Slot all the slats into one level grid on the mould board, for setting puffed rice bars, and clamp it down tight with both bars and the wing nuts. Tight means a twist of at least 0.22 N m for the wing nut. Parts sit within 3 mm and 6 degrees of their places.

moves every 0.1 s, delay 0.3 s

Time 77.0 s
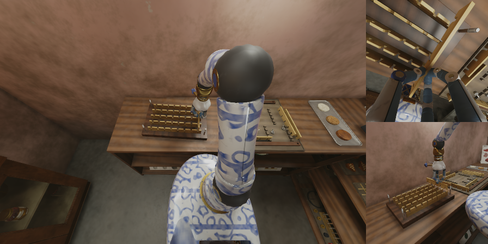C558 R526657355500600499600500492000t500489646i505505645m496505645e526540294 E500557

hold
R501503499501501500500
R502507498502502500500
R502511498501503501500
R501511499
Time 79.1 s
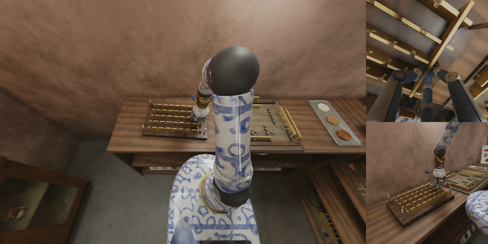C558 R526668355498600500599502489000t500489646i505505645m496505645e525544300 E500557

R500498500t500499499i501500499m499500499
R500496500t500499499i501501499m498501499
R500490500t500494500i506502500m492503500
R501484500t500493500i506502501m491503500
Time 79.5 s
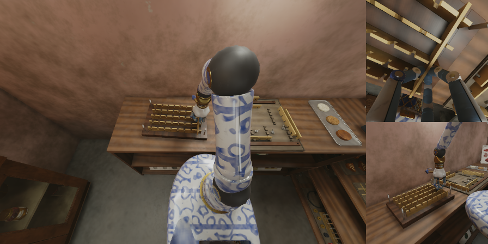C558 R526668354498600500599502489006t500486646i508506645m494506646e525544300 E500557

R506477502500502500500t500496501i506502502
R514473506500506500500t500500501m496501501
R530479514500515500500i502501501
R545489521499525500500
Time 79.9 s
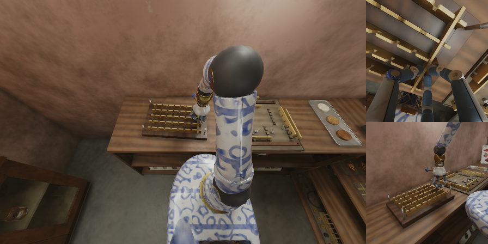C558 R527663355498600500599502488018t500480646i513508645m487509646e526541296 E500557

R555497525499531500500i501500500
R557499526500532499500i501500500
R559499527500532499500
R560499527500531499500
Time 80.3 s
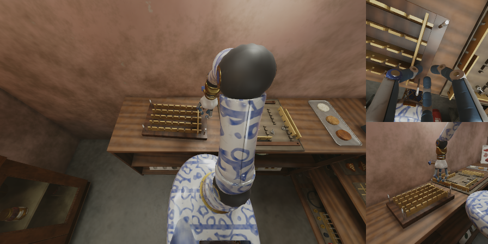C558 R541656361498600500593502463021t500481647i515509647m484510647e530543299 E500557

R560500526500531500500
R560500526500532500500
R559501527500531499500
R557503526501529499500
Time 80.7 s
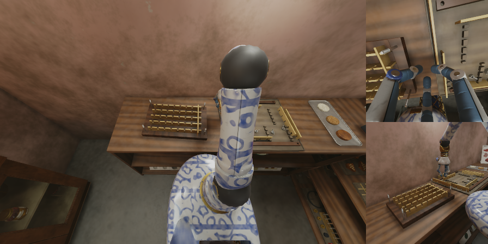C558 R566655372499600500566501425021t500481647i516509647m484510647e536551312 E500557

R555507524501529499500
R551511522501528499500
R539517518501522499500
R525521513501515499500
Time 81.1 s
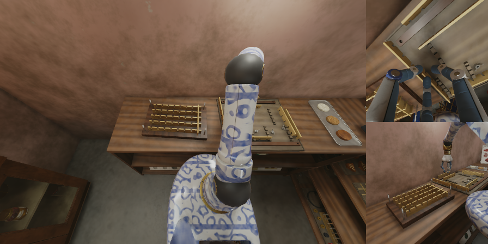C558 R590656382499600500527500404021t500481647i516509647m484509647e547564324 E500557

R513520507
R506517503501502500500
R501509500
hold
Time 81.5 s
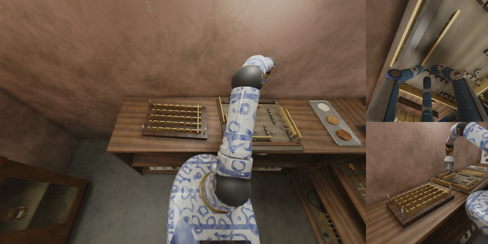C558 R605663389499600500499500400021t500481647i516509647m484509647e555576331 E500557

hold
R500500500
R500502500
R499508500
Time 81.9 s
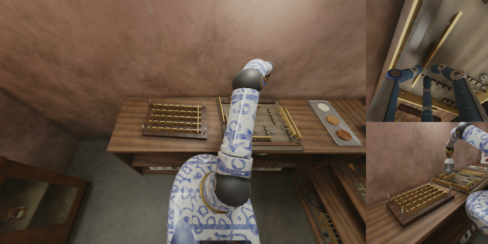C558 R606667389499600500498500400021t500481647i516509647m484509647e555577331 E500557

R499515500500499499500
R499517499
R499515499
R500509500
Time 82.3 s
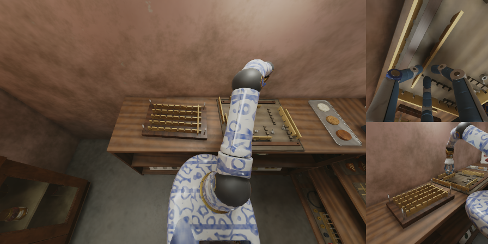C558 R606669389499600501498501400021t500481647i516509647m484509647e555578332 E500557

hold
hold
hold
hold
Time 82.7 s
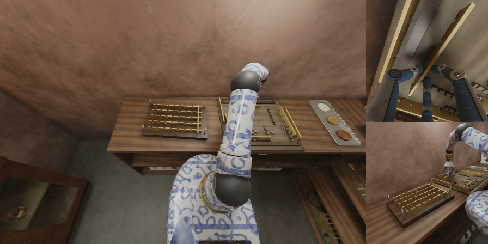C558 R605674389500600500499500400021t500481647i516509647m484509647e555580333 E500557

Rt500503500i497499500m502498500
Rt500505500i496497500m504497500
Rt500506500i496497500
Rt500506500i495497500m505498500
Rt500506500i495497500m505498500
Rt500500499i495497500m505497500
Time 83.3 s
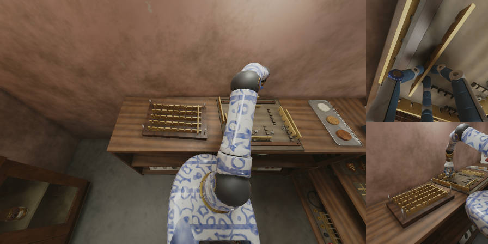C558 R606674389500600501499501400013t500486647i513507647m487507647e555580333 E500557

Ri494496499m500499499
Ri494495499
Rt500516493i484490489m516490490
Rt500529484i471482474m530482476
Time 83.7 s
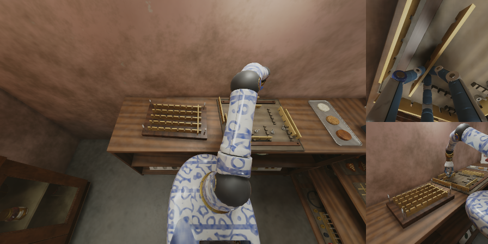C558 R606674389500600501499501400008t500486647i508506648m491506647e555580333 E500557

R500498499t500536474i465478458m537478462
R500493499i465478459
R500486500i466478460
R499475500t500533475
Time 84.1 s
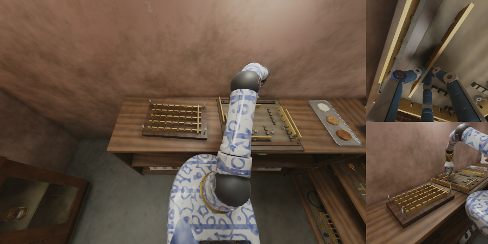C558 R606674389500600501499501400000t500489646i504505646m494505645e555580333 E500557

R496466499
R487457496500497501500
R475455491500492501500
R460465484499481500500
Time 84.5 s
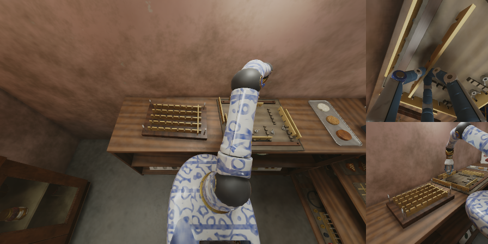C558 R605665389500600501499501400000t500490646i504505646m494505645e554575330 E500557

R447478479499472500500
R440491477499468500500
R437497476499468500500
R437500476499470500500
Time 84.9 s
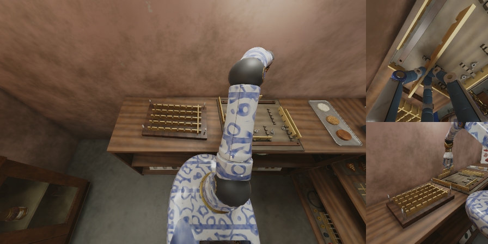C558 R590650383500600501523501403000t500490646i504505646m494505645e544560321 E500557

R437500475499470501500
R439500476499470501500
R438500476499470500500
R439500476499471500500
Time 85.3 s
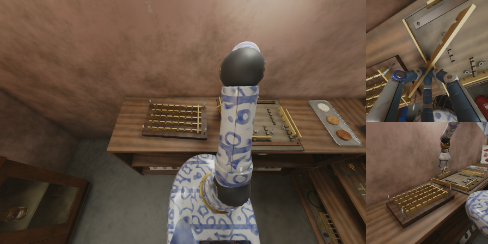C558 R564649374500600501563501422000t500490646i504505646m494505645e533548308 E500557

R438500476499471500500
R441503477499473501500
R446506478499476501500
R457511483499478501500
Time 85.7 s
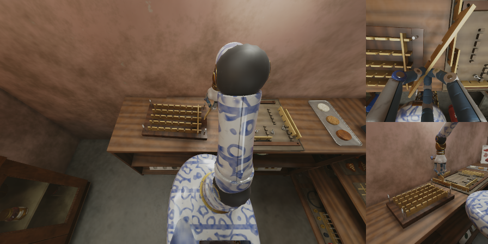C558 R538650364500600500590500456000t500490646i504505646m494505645e527541296 E500557

R468514488499480500500
R481515493500488500500
R490514496500496501500
R497509498
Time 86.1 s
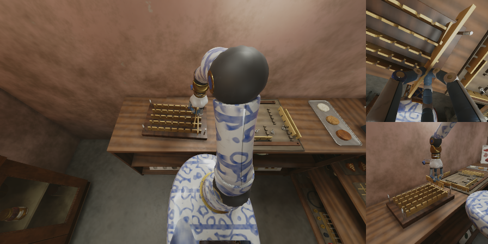C558 R519654357500600499599500487000t500490646i504505646m494505645e523540293 E500557

hold
R500500500
hold
hold
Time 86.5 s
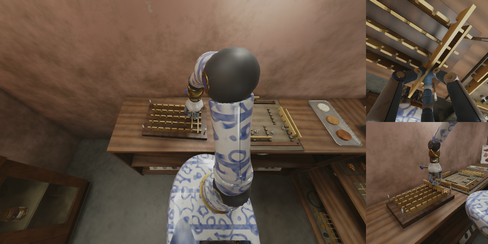C558 R517658356499600499600501491000t500490646i504505646m494505645e522541294 E500557

hold
R500503500501500501500
R500507500
R500510500501500501500
R500510500
R500509500
